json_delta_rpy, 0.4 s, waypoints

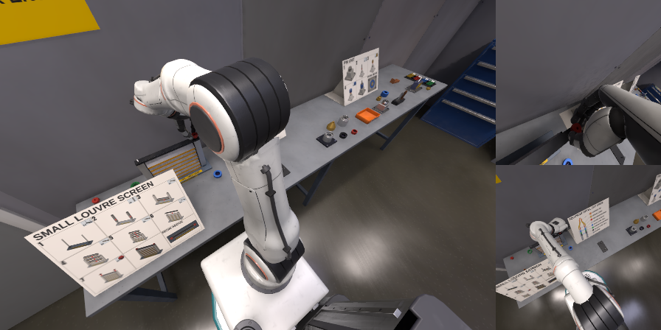R 639 -18 235, 1 0 -100, 54 -84 1, 18, tips 23 48 176, 33 85 177, 9 89 178, -14 61 79, -31 59 72. Base. Head -34 52. Camera 5 115 778, 51 -34 -79, -56 -83 0

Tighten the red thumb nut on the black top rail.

{"arm": {"position": {"x": 0.2, "y": -0.9, "z": 0.1}, "rotation": {"roll": -0.3, "pitch": 0.9, "yaw": -23.2}, "grip": 0.02, "thumb": {"thumb_x": -1.0, "thumb_y": 15.0, "thumb_z": -4.0}, "index": {"index_x": -1.6, "index_y": -8.0, "index_z": -2.7}, "middle": {"middle_x": 0.1, "middle_y": -7.0, "middle_z": -3.0}, "ring": {"ring_x": -0.2, "ring_y": 0.4, "ring_z": -0.2}, "little": {"little_x": 0.6, "little_y": -0.1, "little_z": 0.0}}, "base": {"forward": 0.0, "left": 0.1, "turn_left": 0.0}}
